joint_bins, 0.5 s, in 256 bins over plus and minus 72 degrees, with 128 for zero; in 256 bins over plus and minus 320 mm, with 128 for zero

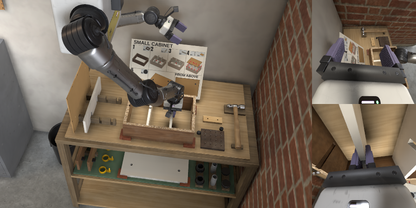R joints 31 -9 -86 43 36 -60 -25, 359 91 99, 0 0 -100, -100 -1 0, 12. L joints -31 14 16 136 32 -44 164, 352 324 435, 89 -13 -44, -18 -98 -6, 94. Torso joints 671. Base. Camera 353 -1102 1416, -5 69 -73, 99 12 5

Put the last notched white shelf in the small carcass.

128 128 128 128 128 128 128 74 128 128 128 128 128 128 128 255 128 128 128 128
